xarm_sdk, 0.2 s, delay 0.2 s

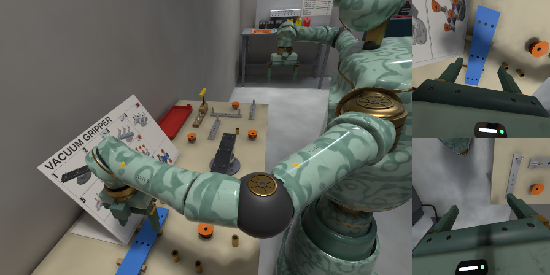R 363 -360 182, 0 0 -100, 91 42 0, 110. L 518 528 99, -1 -2 -100, -97 -24 1, 80. Base. Camera 187 734 566, 41 -72 -55, -89 -46 -7
right.set_servo_cartesian([363.2, -360.0, 182.4, 179.8, 0.2, 114.9])
right.set_gripper_position(850)
left.set_servo_cartesian([518.3, 527.5, 98.9, 179.4, -0.9, -76.3])
left.set_gripper_position(618)
base.move(0.0, 0.0, 0.0)

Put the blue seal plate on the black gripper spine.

right.set_servo_cartesian([363.1, -360.3, 182.3, 179.9, 0.1, 114.9])
left.set_servo_cartesian([522.0, 535.1, 95.2, 180.4, -0.7, -77.3])
